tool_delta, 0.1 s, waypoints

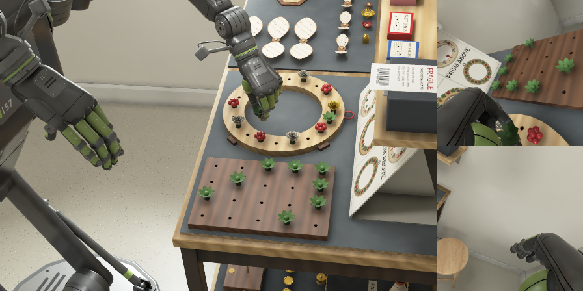R -273 718 803, 0 100 0, 90 0 -43, 96, tips 15 -12 123, 21 106 124, 4 106 125, -13 107 122, -28 104 102. L -5 1120 1311, 3 100 -5, -55 5 83, 3, tips 15 -34 123, 16 -60 124, 6 -44 66, -10 -40 58, -21 -40 53. Base. Camera 1217, -6 68 73, 100 9 0

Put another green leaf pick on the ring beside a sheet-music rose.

R500500500500500500500 L486553497500500500497t501494499i501506498m500500498r500499499l500500499 B500500500
